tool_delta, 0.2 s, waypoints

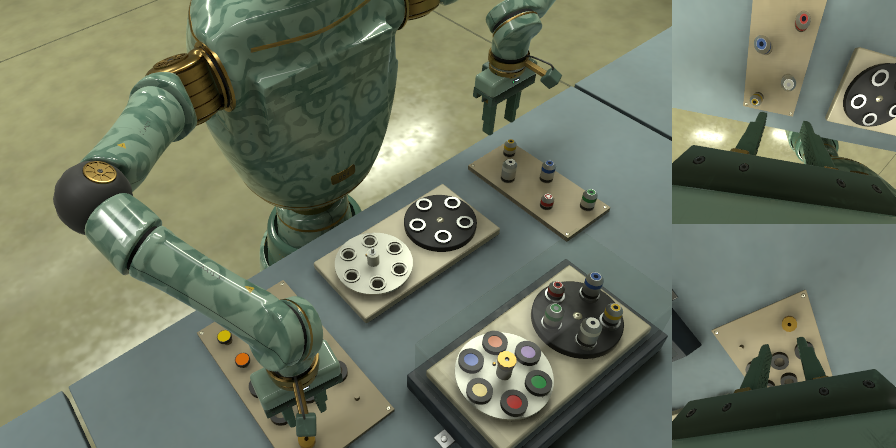R -114 839 401, 0 100 1, -89 0 -45, 36. L 248 779 944, 0 100 1, -81 0 -59, 47. Camera 1764, -6 74 67, 100 8 0

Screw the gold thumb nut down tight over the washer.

R506505509500501515499 L500500500
